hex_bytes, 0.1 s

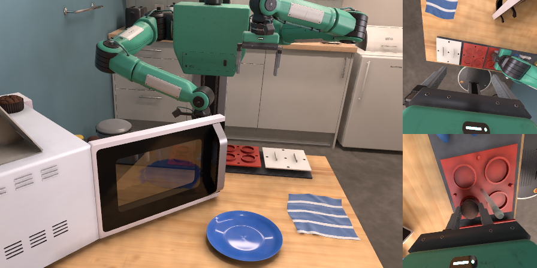R 19 588 1160, 0 100 1, 8 -1 100, 40. L 193 275 1147, 0 100 0, -100 0 9, 110. Base. Camera 634, 2 41 91, 100 -4 0

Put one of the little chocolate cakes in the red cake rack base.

7F87FD831800800800A7C800800800800800800000800800800
